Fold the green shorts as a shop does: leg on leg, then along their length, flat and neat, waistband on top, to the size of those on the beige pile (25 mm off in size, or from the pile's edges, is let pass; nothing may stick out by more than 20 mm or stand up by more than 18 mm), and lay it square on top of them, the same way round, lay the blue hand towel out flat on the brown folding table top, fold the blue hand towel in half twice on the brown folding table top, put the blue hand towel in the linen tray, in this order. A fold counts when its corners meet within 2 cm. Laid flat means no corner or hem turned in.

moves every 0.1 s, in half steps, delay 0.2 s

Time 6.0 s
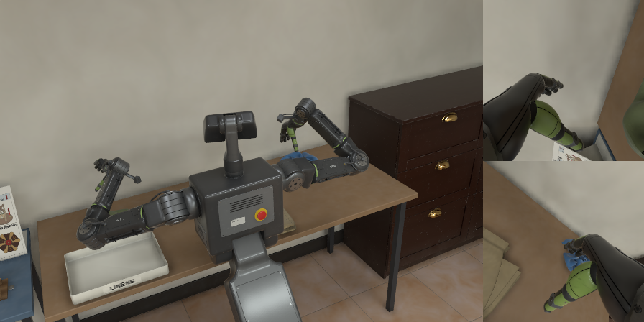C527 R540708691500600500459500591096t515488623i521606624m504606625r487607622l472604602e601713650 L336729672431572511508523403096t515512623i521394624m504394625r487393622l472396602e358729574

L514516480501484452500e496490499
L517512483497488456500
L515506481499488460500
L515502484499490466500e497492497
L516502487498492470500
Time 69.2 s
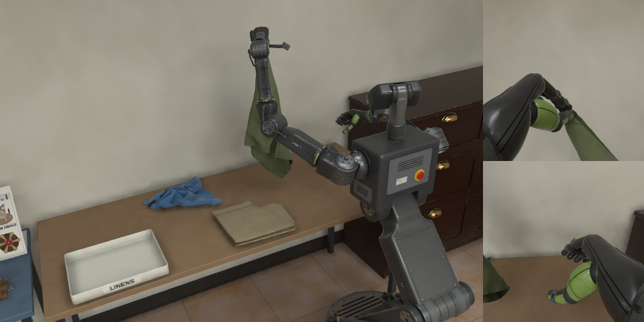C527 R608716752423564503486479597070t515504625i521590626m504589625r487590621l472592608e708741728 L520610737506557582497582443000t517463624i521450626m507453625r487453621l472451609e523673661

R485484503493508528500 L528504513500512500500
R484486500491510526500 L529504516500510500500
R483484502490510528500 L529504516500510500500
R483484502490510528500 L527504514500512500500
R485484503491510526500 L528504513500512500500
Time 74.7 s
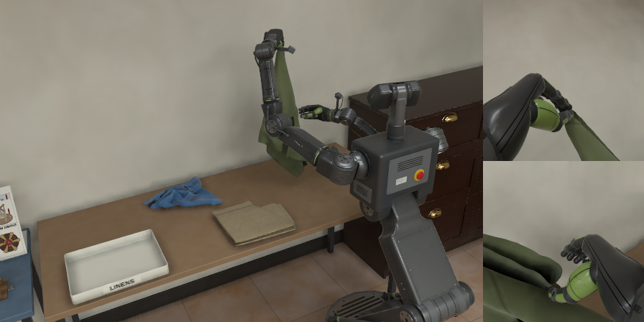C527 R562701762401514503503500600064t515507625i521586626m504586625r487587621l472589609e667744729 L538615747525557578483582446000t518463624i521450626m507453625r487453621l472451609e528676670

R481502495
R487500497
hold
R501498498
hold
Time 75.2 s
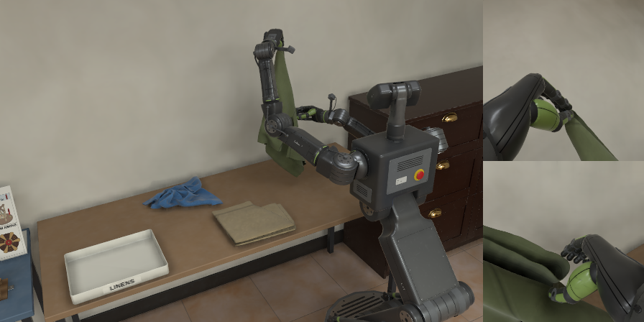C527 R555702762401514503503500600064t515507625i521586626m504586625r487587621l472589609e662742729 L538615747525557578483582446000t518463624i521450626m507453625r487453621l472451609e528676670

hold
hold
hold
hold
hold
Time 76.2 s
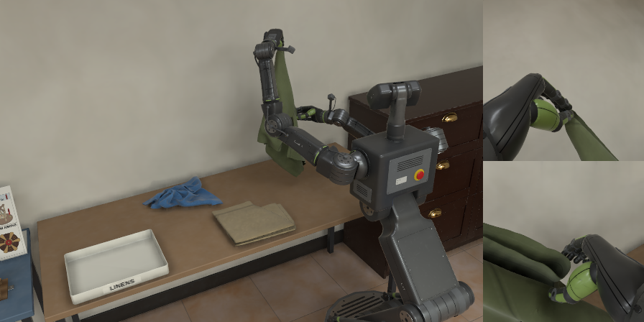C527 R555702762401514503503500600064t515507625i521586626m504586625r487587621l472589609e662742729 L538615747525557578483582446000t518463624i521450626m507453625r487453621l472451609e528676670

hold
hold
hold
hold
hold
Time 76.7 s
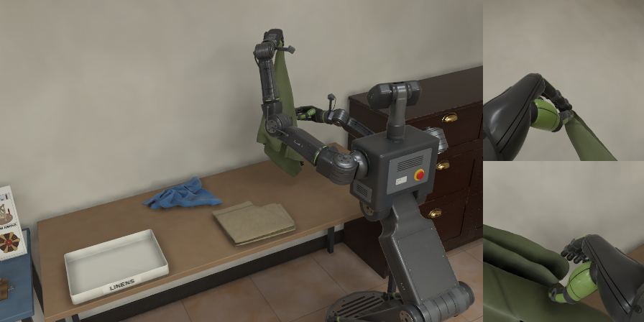C527 R555702762401514503503500600064t515507625i521586626m504586625r487587621l472589609e662742729 L538615747525557578483582446000t518463624i521450626m507453625r487453621l472451609e528676670

hold
hold
hold
hold
hold
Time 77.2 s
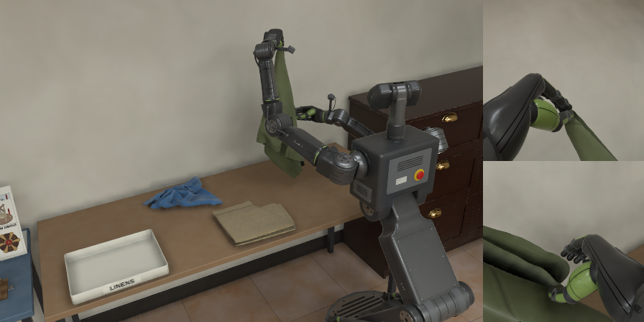C527 R555702762401514503503500600064t515507625i521586626m504586625r487587621l472589609e662742729 L538615747525557578483582446000t518463624i521450626m507453625r487453621l472451609e528676670

hold
hold
hold
hold
hold
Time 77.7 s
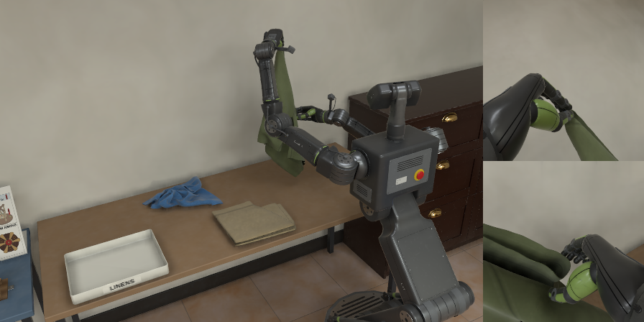C527 R555702762401514503503500600064t515507625i521586626m504586625r487587621l472589609e662742729 L538615747525557578483582446000t518463624i521450626m507453625r487453621l472451609e528676670

hold
hold
hold
hold
R501498498t500504500i500496500m500495500r500495500l500496500
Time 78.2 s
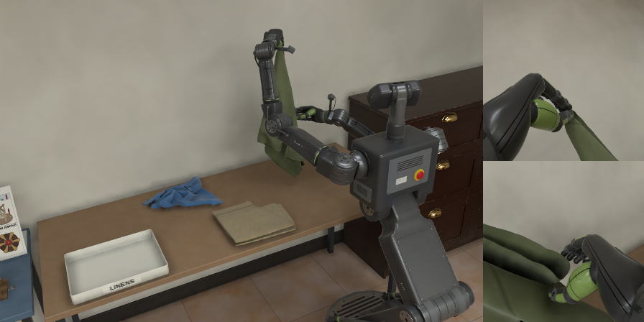C527 R555702762401514503503500600064t515507625i521586626m504586625r487587621l472589609e662742729 L538615747525557578483582446000t518463624i521450626m507453625r487453621l472451609e528676670

R498498496
R497498495t500505500i500496500m500495500r500495500l500496500e497496503
R498498496t500504500i500495500m500495500r500495500l500496500
R501498498t500504500m500495500r500495500l500496500
Rt500504500i500495500m500495500r500495500l500496500
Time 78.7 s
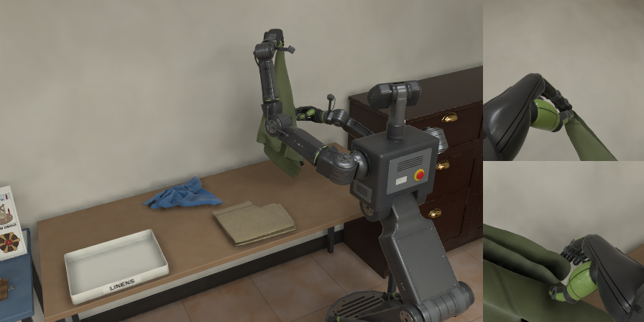C527 R554702761401514503503501600056t515511625i521582626m504582625r487582621l472584609e662742729 L538615747525557578483582446000t518463624i521450626m507453625r487453621l472451609e528676670

Rt500504500i500495500m500495500r500495500l500497500
Rt500504500i500494500m500495500r500495500l500496500
Rt500504500i500494500m500495500r500495500l500496500
Rt499504500i500494500m500495500r500495500l500496500
Rt499505500i500494500m500495500r500495500l500496500
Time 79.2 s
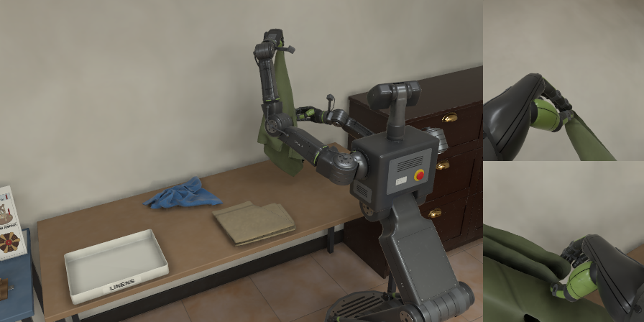C527 R554702761401514503503500600042t516517625i521574626m504574625r487574622l472578610e662742729 L538615747525557578483582446000t518463624i521450626m507453625r487453621l472451609e529676670

Rt500505500i500494500m500495500r500495500l500496500
Rt500505500i500494500m500495500r500495500l500496500
Rt500505500i500494500m500495500r500495500l500495500
Rt500505500i500494500m500495500r500495500l500495500
Rt500506500i500494500m500495500r500495500l500494500
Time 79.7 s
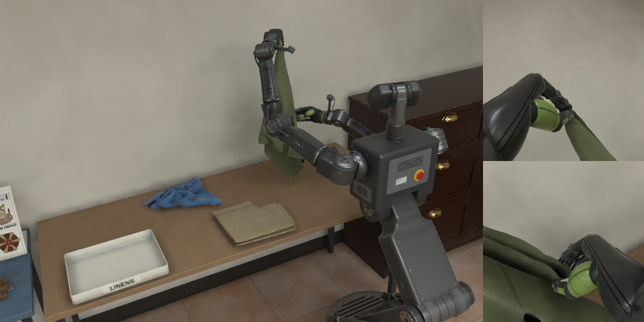C527 R554702761401514503503500600027t515524625i521565626m504566625r487567622l472572610e662742729 L538615747525557578483582446000t518463624i521450626m507453625r487453621l472451609e529676670

Rt500506500i500493500m500495500r500495500l501494500
Rt500506500i500493500m500495500r500495500l501494500
Rt500506500i500493500m500495500r500495500l500494500
Rt500506500i500493499m500494500r500495500l500494500
Rt500506499i500493498m500494499r500495500l500494500
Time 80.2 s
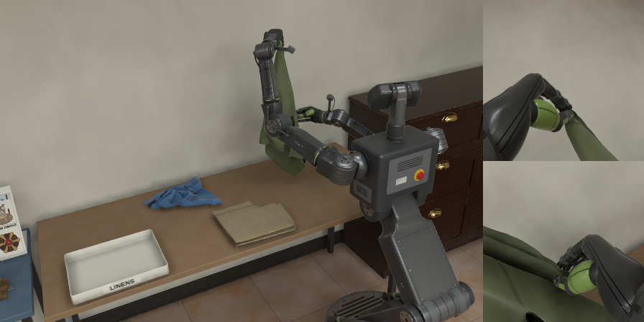C527 R554702761401514503503500600010t515532625i521555626m504558626r487559622l473563610e662742729 L538615747525557578483582446000t518463624i521450626m507453625r487453621l472451609e529676670

Rt500506499m500494499r500495500l500494500
Rt500507500m500495500r500495500l500494500
Rt500503499i500498499m500495500r500495500l500494500
Rt501510497i499494498m500498499r500496500
Rt502523492i499487495m501494497
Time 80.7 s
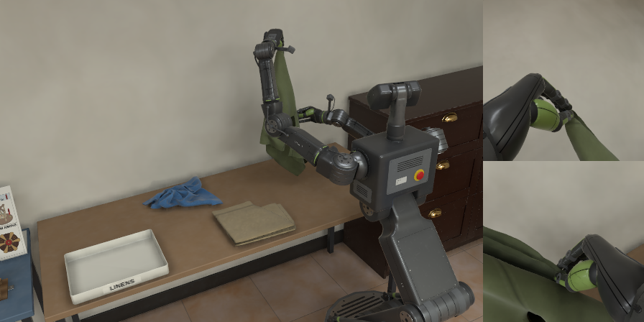C527 R554702761401514503503500600000t515535625i521551626m504551626r487551622l472554610e662742729 L538615747525557578483582446000t518463624i521450626m507453625r487453621l472451609e529676670

Rt504534485i498481491m501492495
Rt504536482i497479490m501491495
Rt504536482
hold
hold
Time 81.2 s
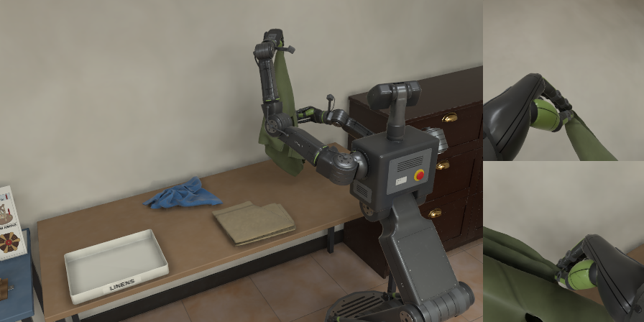C527 R554702761401514503503500600000t515538625i522551626m504549625r487547622l472550610e662742729 L538615747525557578483582446000t518463624i521450626m507453625r487453621l472451609e529676670

hold
hold
hold
hold
hold
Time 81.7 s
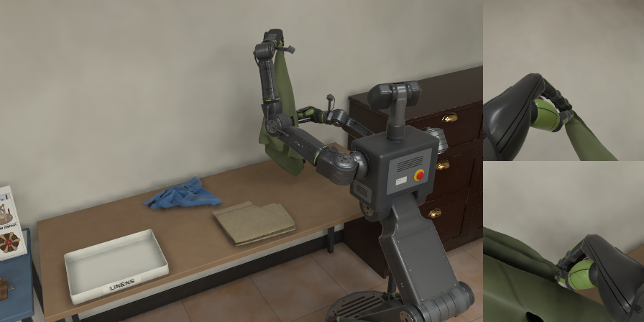C527 R554702761401514503503500600000t515538625i522551626m505549625r487547622l472550610e662742729 L538615747525557578483582446000t518463624i521450626m507453625r487453621l472451609e529676670

hold
hold
hold
hold
hold
hold
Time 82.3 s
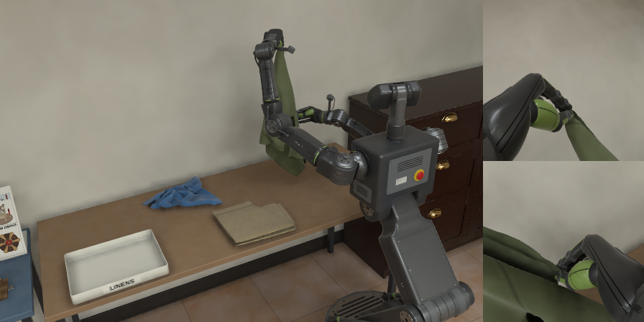C527 R554702761401514503503500600000t515538625i522551626m505549625r487547622l472550610e662742729 L538615747525557578483582446000t518463624i521450626m507453625r487453621l472451609e529676670

hold
hold
hold
hold
hold
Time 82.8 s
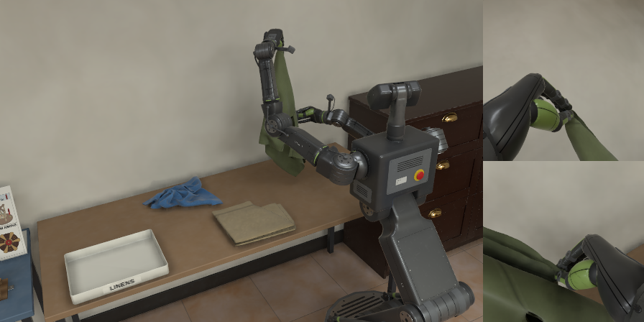C527 R554702761401514503503500600000t515538625i522551626m505549625r487547622l472550610e662742729 L538615747525557578483582446000t518463624i521450626m507453625r487453621l472451609e529676670

hold
hold
hold
hold
hold
hold
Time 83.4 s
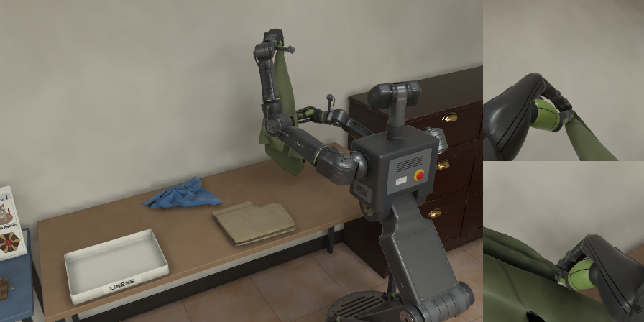C527 R554702761401514503503500600000t515538625i522551626m505549625r487547622l472550610e662742729 L538615747525557578483582446000t518463624i521450626m507453625r487453621l472451609e529676670

hold
hold
hold
hold
hold
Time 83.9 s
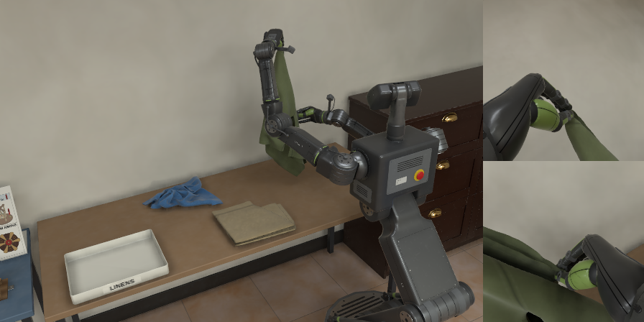C527 R554702761401514503503500600000t515538625i522551626m505549625r487547622l472550610e662742729 L538615747525557578483582446000t518463624i521450626m507453625r487453621l472451609e529676670

hold
R513494503505500497500 L504496498
R524488509508502493500 L503496500
R534482515512502489500 L502498501500498500500
R540478517514500486500 L502500501
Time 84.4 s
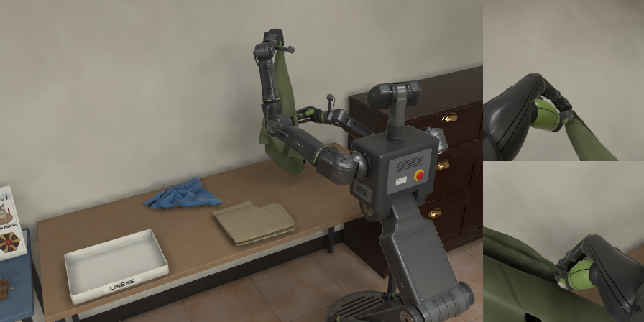C527 R554702761401515503503499600000t515538625i522551626m505549625r487547622l472550610e662741729 L538615747525557578483582446000t518463624i521450626m507453625r487453621l472451609e529676670

R544472515517500483500 L500502503499498502500
R546470517518502484500e539462524 L500504503499498502500
R547468518519502482500 L500506503497498500500
R546470519518502481500 L499506502497498500500
R546468519518500481500 L497508503499496502500
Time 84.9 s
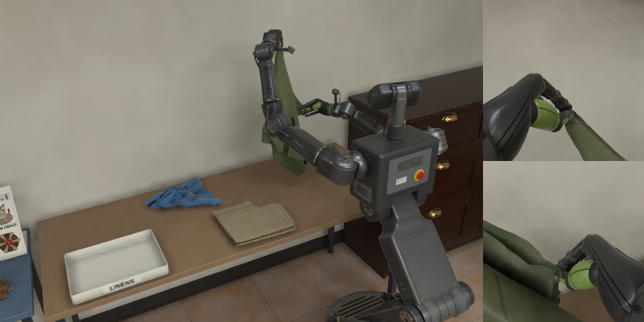C527 R565696766404527508503485599000t515538625i522551626m505549625r487547622l472550610e671734735 L537616748523558578483582445000t518463624i521450626m507453625r487453621l472451609e528676670

R546470517519500482500 L500508503
R544470515519502482500 L500508503500498500500
R544468515519502482500 L500508503500498500500
R541468516519502482500 L499510502499498502500
R539468516518502481500e534460509 L499510502497498500500
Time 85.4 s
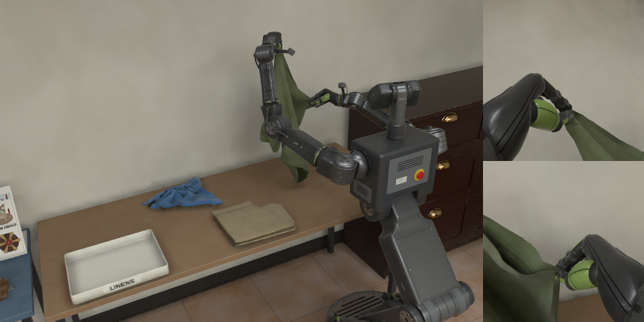C527 R577690772410542515500467594000t515538625i522551626m505549625r487547622l472550610e682724739 L536619750521559578484581443000t518463624i521450626m507453625r487453621l472451609e528678670

R539466516518502481500 L499510502
R540466517517502483500 L502512501500498500500
R537462517519500482500 L500514500500496500500
R535462518521500481500 L499516502499496502500
R533464514519502482500 L499518504
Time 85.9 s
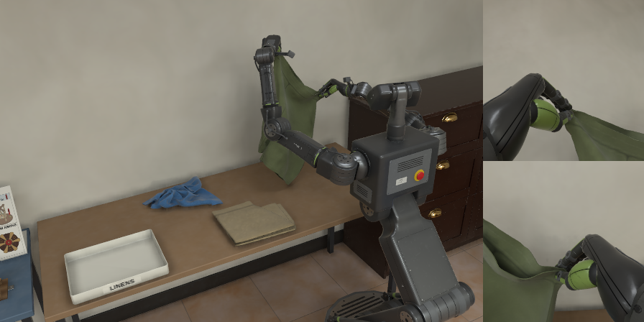C527 R588682777419553525495452587000t515538625i522551626m505549625r487547622l472550610e690714741 L535622751520560578486580442000t518463624i521450626m507453625r487453621l472451609e527681670

R532466511519502482500 L499520504497500500500
R534466512521502481500 L499526504497498500500
R534462512521502481500 L500528503e488524496
R533460514518502481500 L500534503499498502500
R531458515518502481500 L499536502497498500500
